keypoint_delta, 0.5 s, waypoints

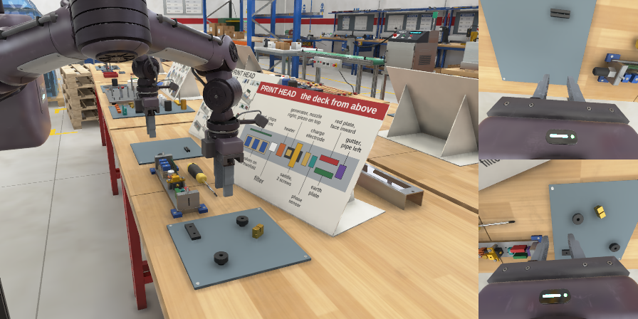R -35 346 781, -1 100 0, 41 1 -91, 38. L -291 342 1218, 0 100 0, 37 0 -93, 36. Base. Camera 1329, 0 34 94, 100 0 0

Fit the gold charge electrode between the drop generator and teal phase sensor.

R561516437549500500456499498 L500500500 B500500500
